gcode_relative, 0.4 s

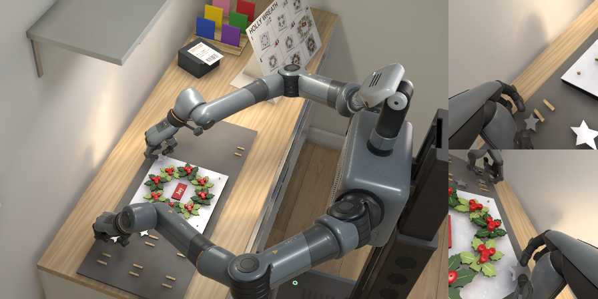R 675 -69 41, 0 0 -100, 81 58 0, 5, tips 17 30 108, 25 59 110, 6 44 66, -13 42 59. L 699 257 27, 0 0 -100, -97 26 0, 16, tips 17 -24 108, 26 -69 109, 6 -44 75, -13 -40 67. Base. Camera 241 1154 1486, 12 -67 -73, -96 -26 7

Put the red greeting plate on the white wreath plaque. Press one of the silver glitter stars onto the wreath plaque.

T1 G91 G1 X-2.3 Y-0.7 Z-4.7 A-0.6 B-0.2 C-0.5 S0.0
T2 G91 G1 X0.8 Y-0.7 Z-9.3 A-0.3 B0.1 C0.2 S16.4
